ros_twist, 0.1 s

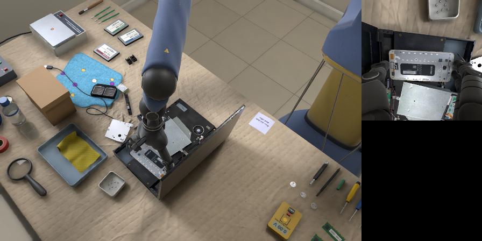R 906 -347 40, 12 1 -99, 5 -100 -1, 152, tips 0 -91 176, 15 89 178, -15 89 178. Camera 1180 73 1009, -39 -39 -83, -71 70 0

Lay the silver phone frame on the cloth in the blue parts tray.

twist: {linear: {x: 0.000, y: 0.000, z: 0.000}, angular: {x: 0.00, y: 0.00, z: 0.00}}
gripper: {position: 0.147}
thumb: {thumb_x: 0.000, thumb_y: 0.018, thumb_z: -0.002}
index: {index_x: 0.000, index_y: 0.000, index_z: 0.000}
middle: {middle_x: 0.000, middle_y: -0.017, middle_z: 0.002}
